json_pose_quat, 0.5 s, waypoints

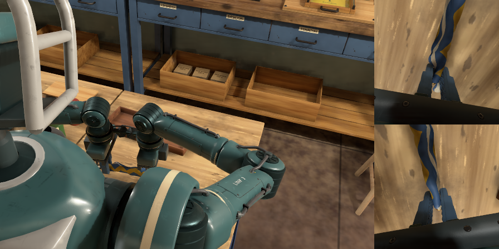R 427 -53 51, 6 1 -100, 99 13 7, 15. L 411 78 50, 7 1 -100, -99 -13 -7, 14. Base. Camera -241 -316 816, 75 19 -63, 27 -96 4
{"right": {"position": [0.427, -0.053, 0.051], "rotation": [0.021, 0.661, 0.750, 0.025], "gripper": 0.015}, "left": {"position": [0.411, 0.078, 0.050], "rotation": [0.027, -0.750, 0.661, -0.026], "gripper": 0.014}, "base": [0.000, 0.000, 0.000]}

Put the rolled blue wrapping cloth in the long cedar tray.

{"right": {"position": [0.476, -0.046, 0.093], "rotation": [0.029, 0.692, 0.720, 0.031], "gripper": 0.012}, "left": {"position": [0.470, 0.084, 0.091], "rotation": [0.029, -0.720, 0.693, -0.028], "gripper": 0.012}}
